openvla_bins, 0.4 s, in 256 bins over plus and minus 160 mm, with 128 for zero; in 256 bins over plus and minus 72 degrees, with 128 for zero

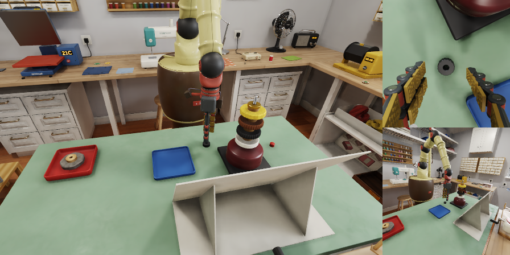R 67 22 809, 0 82 58, -21 56 -80, 62. Base. Camera 547, 0 -82 -57

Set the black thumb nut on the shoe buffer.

126 135 134 128 128 128 104 128 128 128
